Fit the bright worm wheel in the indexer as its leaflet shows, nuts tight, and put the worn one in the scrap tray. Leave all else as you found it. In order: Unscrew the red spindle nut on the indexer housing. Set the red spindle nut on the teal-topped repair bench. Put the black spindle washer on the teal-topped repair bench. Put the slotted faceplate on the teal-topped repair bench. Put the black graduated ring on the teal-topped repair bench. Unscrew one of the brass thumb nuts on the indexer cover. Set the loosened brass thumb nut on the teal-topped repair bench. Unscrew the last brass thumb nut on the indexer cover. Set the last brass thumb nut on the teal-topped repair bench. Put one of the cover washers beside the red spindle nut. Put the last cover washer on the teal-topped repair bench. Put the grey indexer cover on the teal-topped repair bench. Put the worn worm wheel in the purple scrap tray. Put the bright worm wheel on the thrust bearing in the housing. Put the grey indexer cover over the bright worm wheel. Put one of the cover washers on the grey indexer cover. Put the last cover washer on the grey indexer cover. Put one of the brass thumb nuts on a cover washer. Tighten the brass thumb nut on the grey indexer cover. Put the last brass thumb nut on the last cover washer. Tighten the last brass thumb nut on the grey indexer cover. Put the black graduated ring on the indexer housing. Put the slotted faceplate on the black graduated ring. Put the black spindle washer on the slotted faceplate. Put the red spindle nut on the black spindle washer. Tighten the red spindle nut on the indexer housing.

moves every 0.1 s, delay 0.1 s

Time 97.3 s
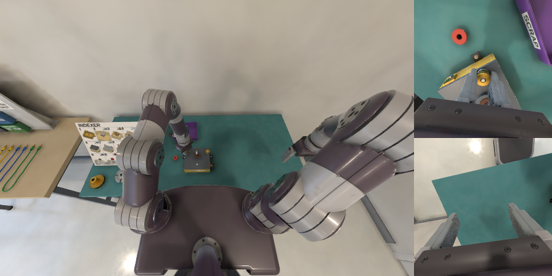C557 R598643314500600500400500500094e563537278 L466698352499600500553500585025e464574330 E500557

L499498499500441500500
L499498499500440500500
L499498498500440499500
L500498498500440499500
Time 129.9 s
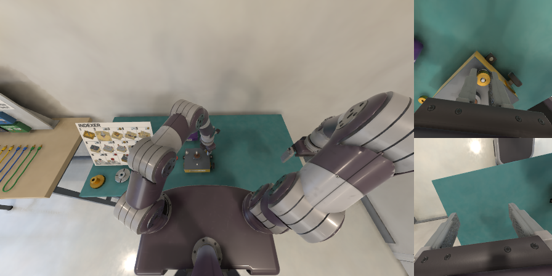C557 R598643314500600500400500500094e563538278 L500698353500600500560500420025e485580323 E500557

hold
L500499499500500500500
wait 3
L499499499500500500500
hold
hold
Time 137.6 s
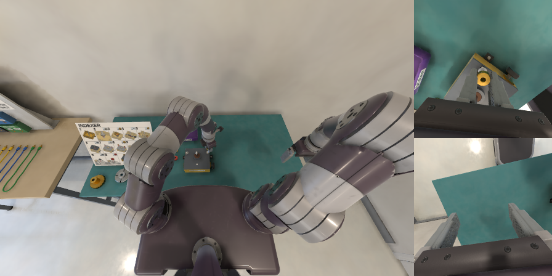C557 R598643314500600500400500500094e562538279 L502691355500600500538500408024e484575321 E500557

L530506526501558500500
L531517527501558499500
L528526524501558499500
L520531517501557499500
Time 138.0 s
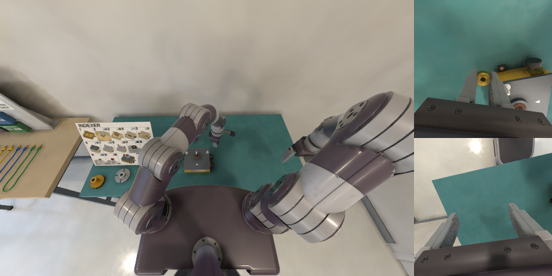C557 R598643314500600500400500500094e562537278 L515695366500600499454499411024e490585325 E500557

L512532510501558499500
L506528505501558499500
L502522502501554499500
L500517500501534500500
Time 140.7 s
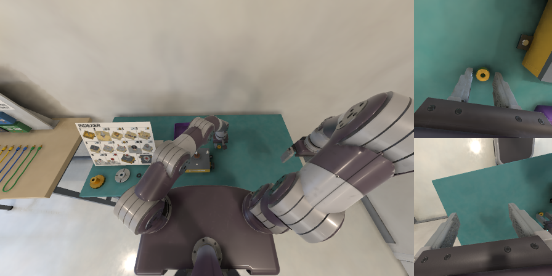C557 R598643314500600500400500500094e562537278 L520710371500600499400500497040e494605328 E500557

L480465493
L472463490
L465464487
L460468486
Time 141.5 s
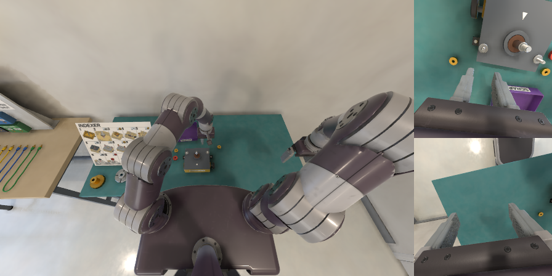C557 R598643314500600500400500500094e562538278 L495684362501600500400501497036e479572323 E500557

L449494482
L452504483
L459515486
L470524489
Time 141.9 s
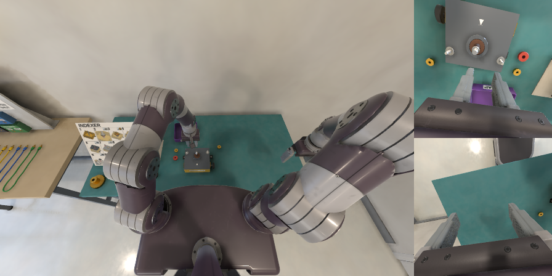C557 R598643314500600500400500500094e563538279 L475682355501600500400501497036e467565320 E500557

L483526494
L492525497
L497522498
L498519498
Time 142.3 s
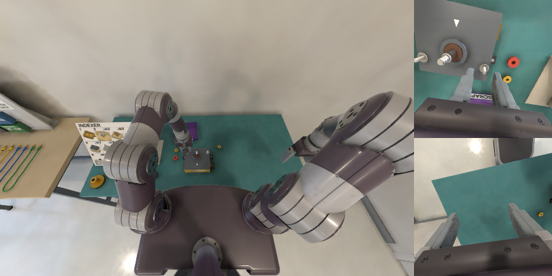C557 R598643314500600500400500500094e563538278 L467692352501600499400501497036e463571324 E500557

L499515499
L499511499
L500507499
L500503499
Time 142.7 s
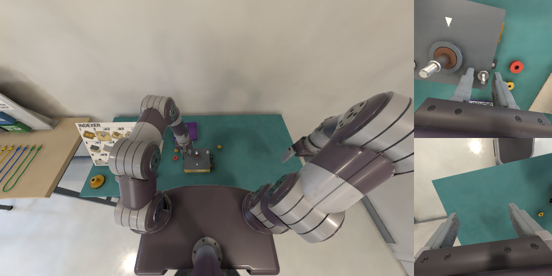C557 R598643314500600500400500500094e562537278 L466699352500600499400500497036e463577327 E500557

L499501499
hold
L499499499500500500479
hold
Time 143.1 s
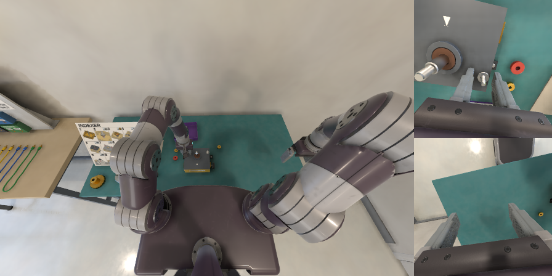C557 R598643314500600500400500500094e562537278 L466701352500600499400500497036e463578327 E500557

hold
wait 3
L500498499
L500495499
L499491499
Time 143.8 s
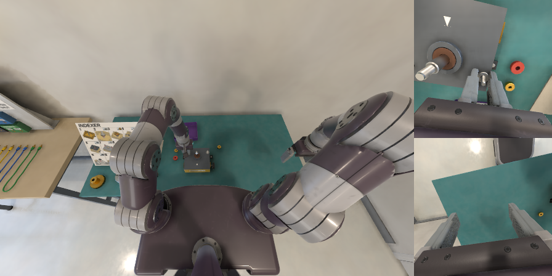C557 R598643314500600500400500500094e563538278 L466700352500600499400500497021e463578327 E500557

L499487499
L499483499
L498481498
L489483492
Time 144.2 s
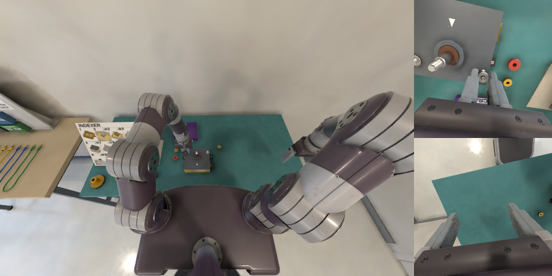C557 R598643314500600500400500500094e562538278 L466694352500600500400500497021e463574325 E500557

L478488485
L467498477
L459508472
L457518472
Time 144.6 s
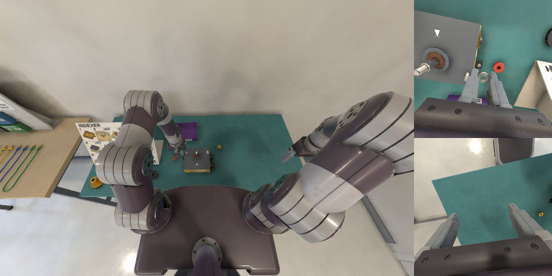C557 R598643314500600500400500500094e562538279 L456691345501600500400501497021e457568322 E500557

L460525473
L468530478
L478532484
L488528490
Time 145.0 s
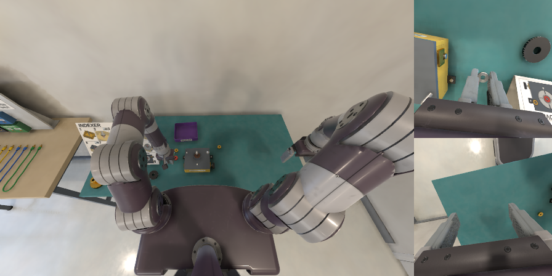C557 R598643314500600500400500500094e563538279 L441703334501600499400501497021e444575323 E500557

Re500501500 L494523494e492522513
L498519497
L499515498
L500511499
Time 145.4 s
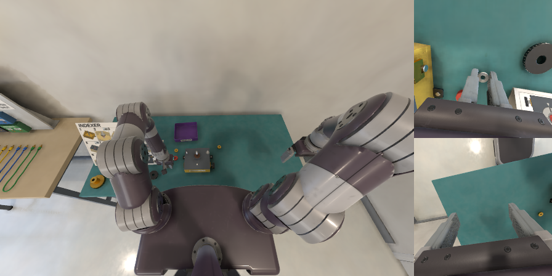C557 R598643314500600500400500500094e563538278 L439713332500600499400500497021e440585327 E500557

L500508499
L500505499
L500502500
L500501499
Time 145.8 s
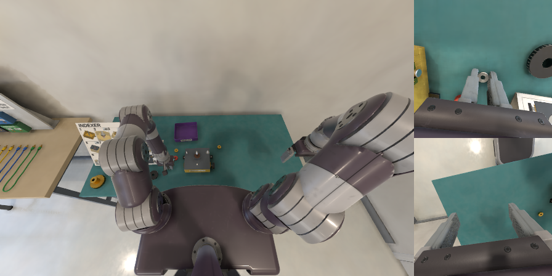C557 R598643314500600500400500500094e563538278 L439716332500600499400500497021e440589329 E500557

hold
hold
L500500499
L500499499500500500515
hold
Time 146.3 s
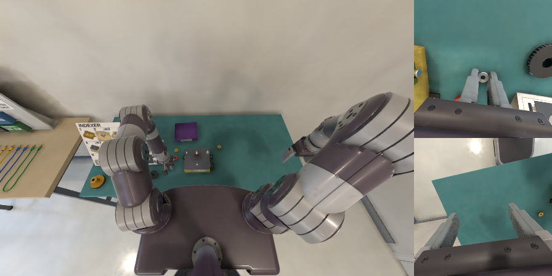C557 R598643314500600500400500500094e563538278 L439716333500600499400500497021e440589329 E500557

hold
hold
hold
L499498499
L499497499
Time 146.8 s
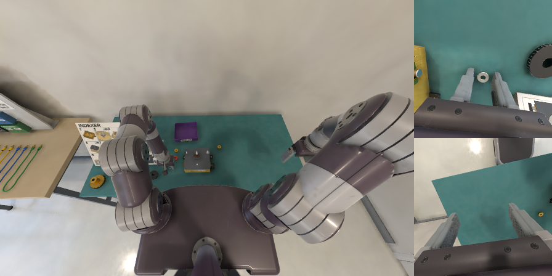C557 R598643314500600500400500500094e563538278 L439716332500600499400500497036e440589329 E500557

L500495499
L500492500
Re500501500 L501485500e502486500
Re500502500 L504479500e504480500
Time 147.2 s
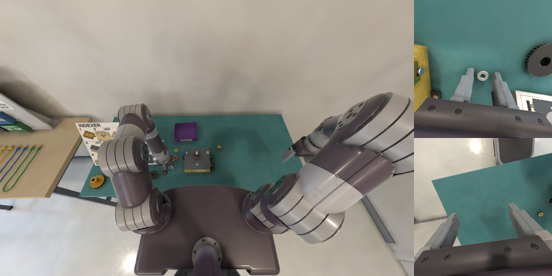C557 R598643314500600500400500500094e563538278 L439714333500600499400500497036e440587328 E500557

Re500502500 L509471502e510473496
Re500502500 L516465504e516468493
L525461507
L534460509
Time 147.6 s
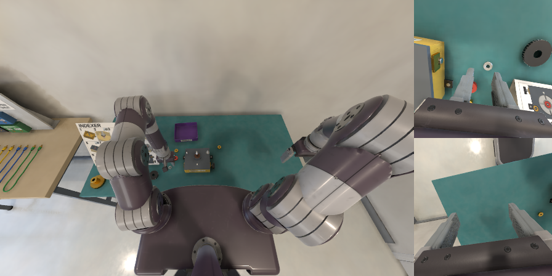C557 R598644314500600500400500500094e563539278 L443702334500600500400500497036e445576326 E500557

L540463511
L544466513
L547471514
L549475515
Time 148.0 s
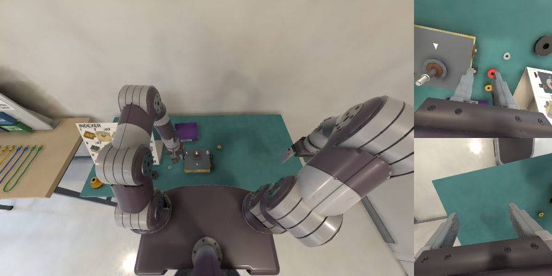C557 R598644314500600500400500500094e562539278 L458687339499600500400499497036e458562320 E500557

L551480515
L553486516
L554496516
L551507515
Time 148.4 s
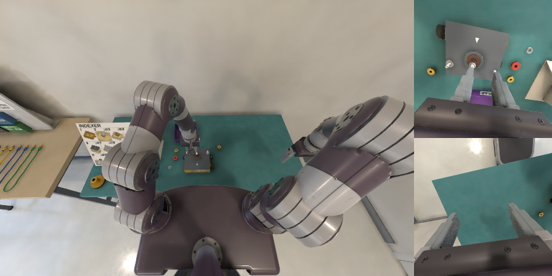C557 R598644314500600500400500500094e562539278 L477679346499600500400499497036e471559317 E500557

L542520512
L531530509
L517532505
L507529502
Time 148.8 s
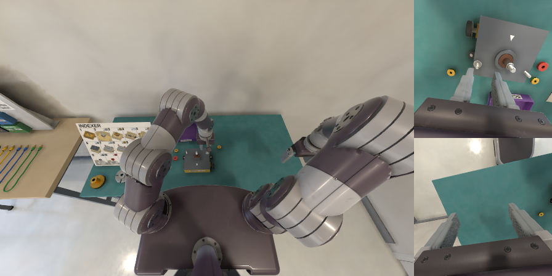C557 R598644314500600500400500500094e562539278 L498686352499600499400499497036e482569321 E500557

L502525500
L500521499
L499516498
L499512499
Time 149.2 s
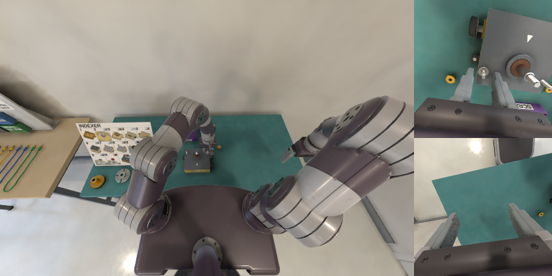C557 R598644314500600500400500500094e562539278 L500697353499600499400499497036e486578324 E500557

L499508499
L499505499
L499502499
hold
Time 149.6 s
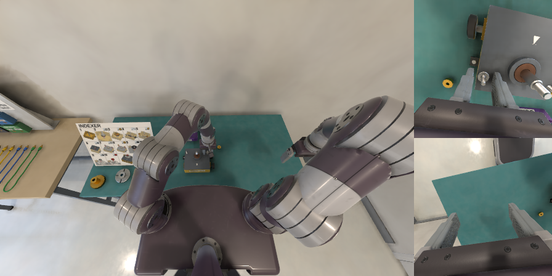C557 R598644314500600500400500500094e562539278 L500701353500600499400500497036e486582325 E500557

L499499499500500500480
hold
hold
hold
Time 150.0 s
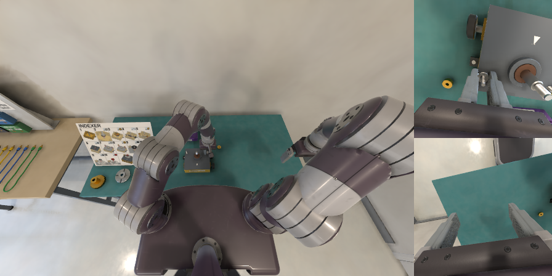C557 R598644314500600500400500500094e562539278 L500701353500600499400500497021e486582325 E500557

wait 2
L499497499
L499494499
L500491499
L500488499
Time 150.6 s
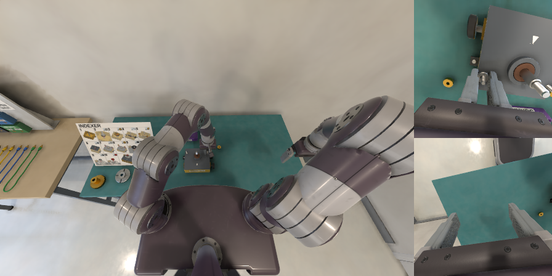C557 R598644314500600500400500500094e562539278 L500700353500600499400500497021e486581325 E500557

L499483499
L500480501
L501481510
L502486520
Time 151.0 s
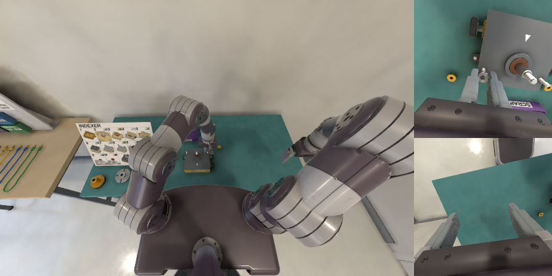C557 R598644314500600500400500500094e562539278 L500693354500600499400500497021e485576323 E500557

L503498533
L503510542
L504521544
L504528541
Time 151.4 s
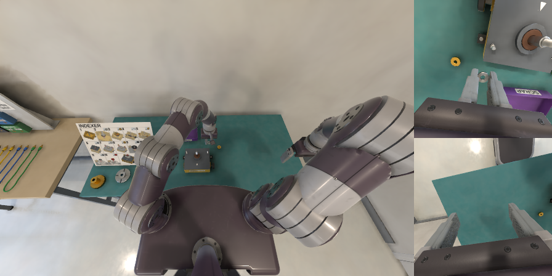C557 R598644314500600500400500500094e562539278 L502694369499600498400499497021e484581328 E500557

L503530532
L502530523502500499500
L501527514
L500522507
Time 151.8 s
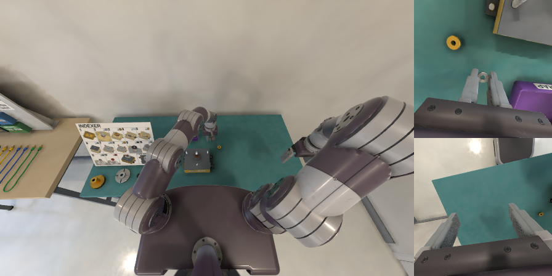C557 R598644314500600500400500500094e562539277 L503707382500600498400500497021e484601334 E500557

L499517502
L499515500
L499511499
L499508499
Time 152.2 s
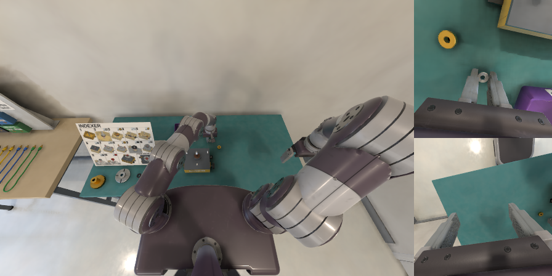C557 R598644314500600500400500500094e562539278 L503715383500600499400500497021e484611335 E500557

L499505499
L499503499
hold
hold
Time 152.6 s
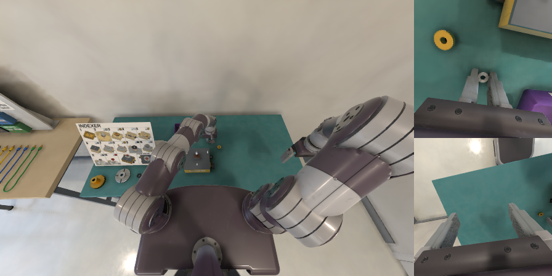C557 R598644314500600500400500500094e562539278 L503717384500600499400500497021e484614335 E500557

hold
hold
L499500499500500500515
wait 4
L499499499
